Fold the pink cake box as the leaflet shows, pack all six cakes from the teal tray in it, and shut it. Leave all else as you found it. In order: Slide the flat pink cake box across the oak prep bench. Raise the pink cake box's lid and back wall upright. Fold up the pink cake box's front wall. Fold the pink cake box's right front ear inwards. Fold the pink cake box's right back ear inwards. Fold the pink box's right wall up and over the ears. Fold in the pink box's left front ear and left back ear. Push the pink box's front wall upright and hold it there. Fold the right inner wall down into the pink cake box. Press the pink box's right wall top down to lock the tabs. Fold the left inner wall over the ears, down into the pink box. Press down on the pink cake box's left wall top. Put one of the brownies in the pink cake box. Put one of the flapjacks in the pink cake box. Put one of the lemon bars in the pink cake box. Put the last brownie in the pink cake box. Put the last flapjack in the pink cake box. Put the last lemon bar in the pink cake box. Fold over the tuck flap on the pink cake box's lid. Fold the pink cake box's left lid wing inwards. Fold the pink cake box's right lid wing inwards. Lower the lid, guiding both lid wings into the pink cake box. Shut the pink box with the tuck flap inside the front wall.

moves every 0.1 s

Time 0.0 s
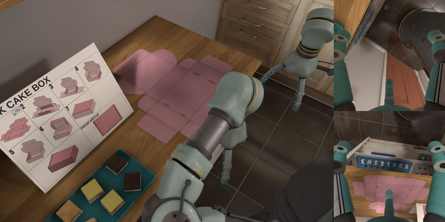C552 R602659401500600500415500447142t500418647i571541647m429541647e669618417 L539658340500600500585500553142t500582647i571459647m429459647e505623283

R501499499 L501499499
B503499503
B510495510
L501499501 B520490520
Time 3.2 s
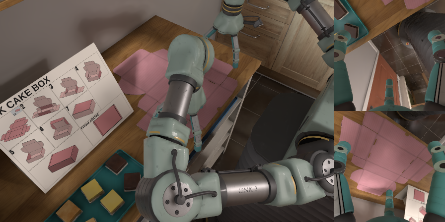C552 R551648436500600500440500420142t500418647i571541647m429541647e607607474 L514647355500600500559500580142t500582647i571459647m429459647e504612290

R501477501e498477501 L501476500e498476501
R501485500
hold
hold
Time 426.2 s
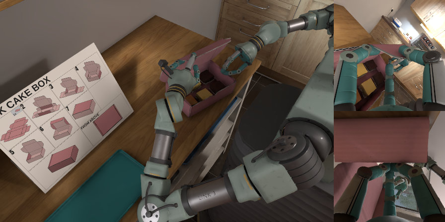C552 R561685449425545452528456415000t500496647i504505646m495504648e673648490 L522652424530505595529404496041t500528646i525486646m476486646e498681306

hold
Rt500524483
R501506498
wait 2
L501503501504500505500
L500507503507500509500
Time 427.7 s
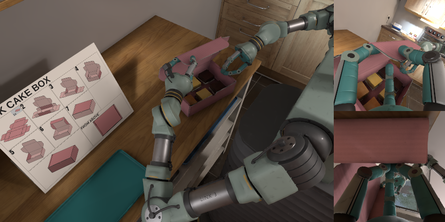C552 R561685449425546452528456415000t500496646i503505646m494504648e673648490 L519655427530493595556420477040t500528647i525488647m476486646e501685306

L497506505508499516500
L497506505508499515500i503502500
L498505503506499511500i503501500
Lt500497499
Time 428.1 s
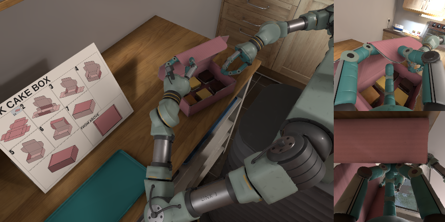C552 R561685449425546452528456415000t500496646i503505646m494504648e673648490 L518657428530490595568432471039t500526646i524488646m476486646e502688307

L500501501
L501500501500500502500i503500500
L501500501t500498499
Li504499500
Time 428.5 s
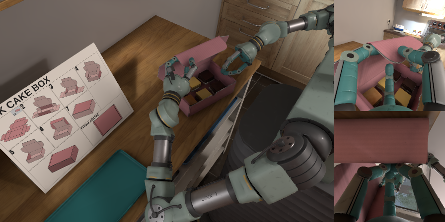C552 R561685449425545452528456415000t500496646i503505646m494504648e673648490 L518657428530489595569434471038t500527646i524488646m476486646e502688307

L501502501499500500500
L501505501499500499500i504499501
L501508501499500498500t500499499i504498501
L501511501499501496500t500499500
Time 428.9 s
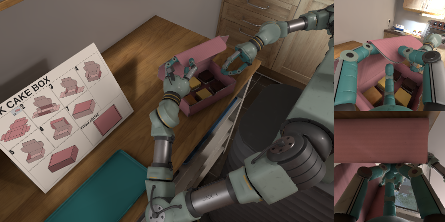C552 R561685449425545452528456415000t500496646i503505646m494504648e673648490 L518658428530489595569433471040t500528646i526489646m476486646e503688307

L501512502498501495500i502496501
L501512503498501494500
L501512504497501493500i501496501
L500512504497501492500i501496501
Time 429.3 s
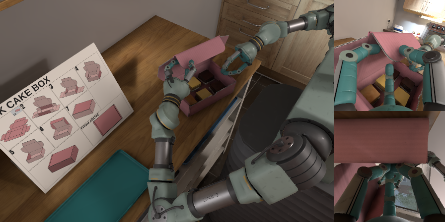C552 R561685449425545452528456415000t500496646i503505646m494504648e673648490 L518662429530489595564429472042t500529647i526487647m476486646e505691307

L500512504496501491500i500496501
L500511504496501491500t500496499
L500509504497501492500
hold
